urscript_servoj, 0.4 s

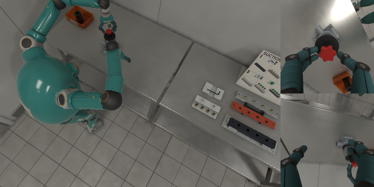R joints 152 80 -115 119 -62 64 117, 433 -169 1137, 29 20 -94, -55 84 1, 108, tips 0 -63 145, 12 62 146, -12 62 146. L joints 120 47 -81 75 -69 97 -147, 528 90 1106, -1 0 -100, -93 38 1, 48, tips 0 34 145, 12 -31 146, -12 -31 146. Torso joints 460. Base. Camera 89 -713 2088, 28 26 -92, 76 -65 4
servoj([2.6460, 1.4013, -2.0054, 2.0843, -1.0908, 1.1126, 2.0357]) # right
rq_move(36) # right
set_thumb([0.000, -0.063, 0.145]) # right
set_index([0.012, 0.062, 0.146]) # right
set_middle([-0.012, 0.062, 0.146]) # right
servoj([2.0993, 0.8134, -1.4172, 1.3159, -1.2100, 1.6880, -2.5630]) # left
rq_move(158) # left
set_thumb([0.000, 0.034, 0.145]) # left
set_index([0.012, -0.031, 0.146]) # left
set_middle([-0.012, -0.031, 0.146]) # left
set_torso([0.460])
set_base([0.000, 0.000, 0.0000])

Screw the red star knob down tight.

set_thumb([0.000, -0.064, 0.145]) # right
set_index([0.012, 0.063, 0.146]) # right
set_middle([-0.012, 0.063, 0.146]) # right
servoj([2.1033, 0.8170, -1.4255, 1.3181, -1.2041, 1.6838, -2.4594]) # left
rq_move(145) # left
set_thumb([0.000, 0.036, 0.145]) # left
set_index([0.012, -0.035, 0.146]) # left
set_middle([-0.012, -0.036, 0.146]) # left
set_base([0.000, 0.000, 0.0002])
